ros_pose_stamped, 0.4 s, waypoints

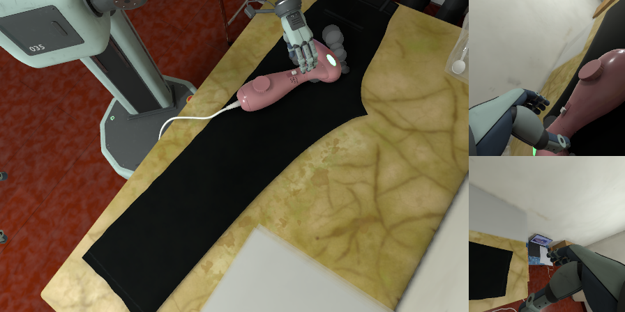R 562 21 381, 0 0 -100, 100 0 0, 81, tips 13 -10 103, 18 89 104, 3 90 105, -11 90 102. L 238 573 90, 33 7 -94, -92 -20 -33, 62, tips 13 -2 105, 18 -76 105, 3 -77 105, -10 -77 102. Camera 741 420 856, -35 -6 -93, 18 98 -13
right_pose: {position: {x: 0.5619, y: 0.0212, z: 0.3812}, orientation: {x: -0.707, y: -0.707, z: 0.001, w: 0.000}}
right_gripper: {position: 0.0806}
right_thumb: {thumb_x: 0.0125, thumb_y: -0.0103, thumb_z: 0.1033}
right_index: {index_x: 0.0178, index_y: 0.0890, index_z: 0.1043}
right_middle: {middle_x: 0.0033, middle_y: 0.0896, middle_z: 0.1053}
right_ring: {ring_x: -0.0106, ring_y: 0.0899, ring_z: 0.1022}
left_pose: {position: {x: 0.2378, y: 0.5732, z: 0.0904}, orientation: {x: -0.766, y: 0.620, z: -0.106, w: 0.132}}
left_gripper: {position: 0.0621}
left_thumb: {thumb_x: 0.0128, thumb_y: -0.0017, thumb_z: 0.1046}
left_index: {index_x: 0.0177, index_y: -0.0762, index_z: 0.1052}
left_middle: {middle_x: 0.0034, middle_y: -0.0766, middle_z: 0.1055}
left_ring: {ring_x: -0.0105, ring_y: -0.0769, ring_z: 0.1021}

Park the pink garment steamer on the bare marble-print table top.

right_pose: {position: {x: 0.5619, y: 0.0214, z: 0.3813}, orientation: {x: -0.707, y: -0.707, z: 0.001, w: 0.000}}
left_pose: {position: {x: 0.2592, y: 0.5782, z: 0.0343}, orientation: {x: -0.764, y: 0.622, z: -0.106, w: 0.132}}
left_gripper: {position: 0.0619}
left_thumb: {thumb_x: 0.0127, thumb_y: -0.0013, thumb_z: 0.1046}
left_index: {index_x: 0.0181, index_y: -0.0771, index_z: 0.1054}
left_middle: {middle_x: 0.0031, middle_y: -0.0771, middle_z: 0.1055}
left_ring: {ring_x: -0.0104, ring_y: -0.0765, ring_z: 0.1018}
